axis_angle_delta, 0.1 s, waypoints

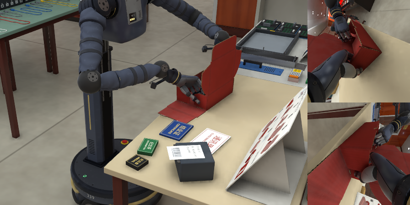R 504 -88 833, 74 -9 -66, 9 100 -3, 0, tips 16 38 124, 21 51 126, 8 49 123, -12 48 120, -28 49 109. L 517 140 834, 45 -11 -89, 11 99 -7, 8, tips 15 -44 124, 21 -67 124, 4 -68 125, -13 -68 121, -27 -68 109. Base. Camera 1098 -1535 1624, -44 77 -46, 87 50 1

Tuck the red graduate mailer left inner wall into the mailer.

right position: 0.0 0.0 -0.3; rotation: 0.01 0.50 0.86 0.5; thumb: 0.3 3.5 -1.9; index: -0.2 -2.1 -0.9; middle: -0.3 -0.9 -0.5; ring: 0.0 -0.1 0.0; little: 0.0 0.0 0.0
left position: 0.1 -0.3 0.1; rotation: -0.13 -0.99 0.07 12.7; gripper: 0.0; thumb: 0.1 -0.9 -0.3; index: 0.0 0.0 0.0; middle: 0.1 0.1 0.0; ring: 0.0 0.2 0.0; little: 0.0 0.0 0.0
base: 0.0 0.0 0.0
